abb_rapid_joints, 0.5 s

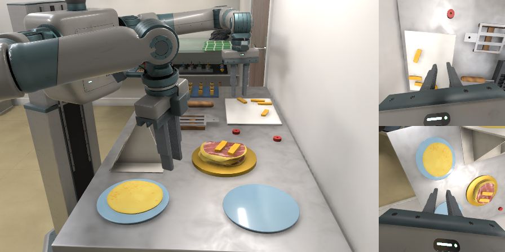R joints 97 56 -88 102 -79 91 -133, 595 -317 131, 0 14 -99, 0 99 14, 28. L joints 96 56 -91 117 -86 91 8, 533 296 91, 1 0 -100, -81 -59 -1, 31. Torso joints 656. Camera 913 -831 478, -43 81 -41, 89 46 -2
T_ROB_R: MoveAbsJ [97.2,55.5,-88.1,101.7,-78.8,90.7,-132.9], vmax, fine, tool0;
T_ROB_R: g_MoveTo 27.7;
T_ROB_L: MoveAbsJ [95.8,55.8,-91.1,117.2,-85.9,91.4,7.5], vmax, fine, tool0;
T_ROB_L: g_MoveTo 31.1;
Set_torso [656.4];

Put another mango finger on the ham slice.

T_ROB_R: MoveAbsJ [97.5,55.4,-88.1,101.5,-78.6,91.0,-133.0], vmax, fine, tool0;
T_ROB_L: MoveAbsJ [96.7,69.9,-92.6,116.0,-86.6,92.2,4.3], vmax, fine, tool0;
Set_torso [653.3];
